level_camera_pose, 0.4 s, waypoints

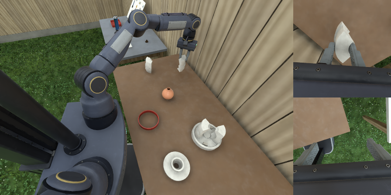R 128 425 -205, 0 100 0, 8 0 -100, 110. L 241 532 757, 0 100 0, -88 0 47, 34. Base. Camera 681, -1 79 62, 100 2 0
R532606199500600500508500400110 L560633439500600500412500547034 B500500500

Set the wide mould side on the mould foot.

L568633412500600500400500502028
